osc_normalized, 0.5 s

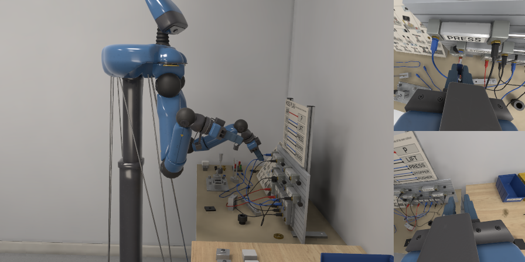R 377 -469 497, 92 13 -38, 14 -99 0, 24. L 572 172 277, 55 22 -80, 1 -97 -26, 14. Base. Camera 225 -1977 785, -1 99 -17, 100 1 3

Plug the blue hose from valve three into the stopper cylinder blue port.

[0.000, 0.000, 0.000, 0.000, 0.000, 0.000, 0.50, 0.049, 0.002, -0.011, -0.003, 0.016, 0.005, 1.00, 0.000, 0.000, 0.000]
